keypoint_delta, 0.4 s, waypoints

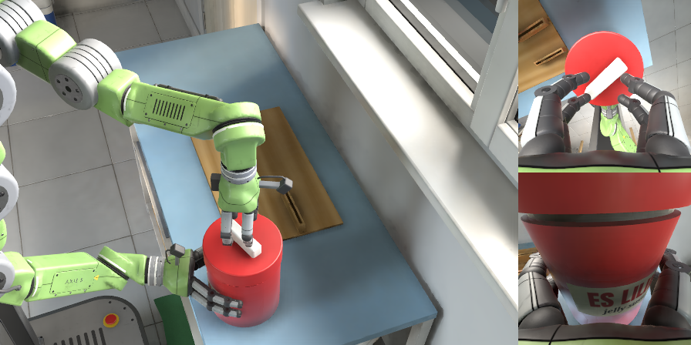R -52 1083 725, 99 11 0, 0 0 -100, 126, tips 18 -79 143, 18 76 145, -18 75 145, -18 -78 144. L -40 923 726, 0 100 0, -12 0 -99, 43, tips 18 30 146, 18 -29 146, -18 -30 146, -18 29 146. Base. Camera 1169, -1 73 68, 100 1 0

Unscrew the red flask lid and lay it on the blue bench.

R500500500501500497501500506t500523506i500456507m500457506r500544508 L501515500457500517541501483t500500500i500500500m500500500r500500500 B500500500
